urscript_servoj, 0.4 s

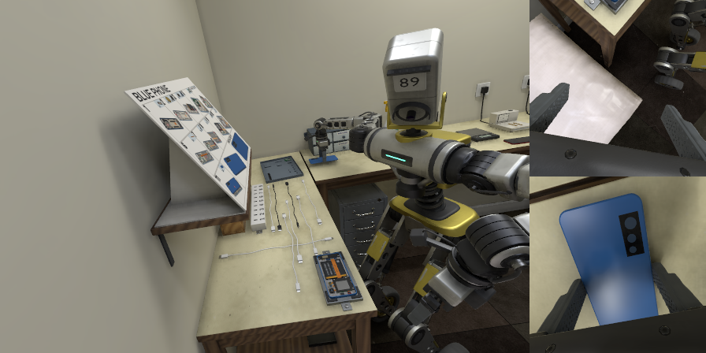R joints 93 147 -94 87 -92 87 -38, -57 -661 27, 1 0 -100, -37 -93 0, 78. L joints -32 102 37 109 118 -80 -60, 378 334 124, 4 -34 -94, -99 -11 0, 110. Torso joints 328. Base. Camera 762 560 612, -31 -86 -41, -90 40 -17
servoj([1.6262, 2.5609, -1.6345, 1.5169, -1.6066, 1.5265, -0.6595]) # right
rq_move(74) # right
servoj([-0.5610, 1.7724, 0.6417, 1.9025, 2.0545, -1.3983, -1.0410]) # left
rq_move(0) # left
set_torso([0.328])
set_base([0.000, 0.000, 0.0000])

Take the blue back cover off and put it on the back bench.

servoj([1.6333, 2.5616, -1.6500, 1.5190, -1.6118, 1.5150, -0.6575]) # right
rq_move(92) # right
set_base([0.000, 0.000, -0.0003])
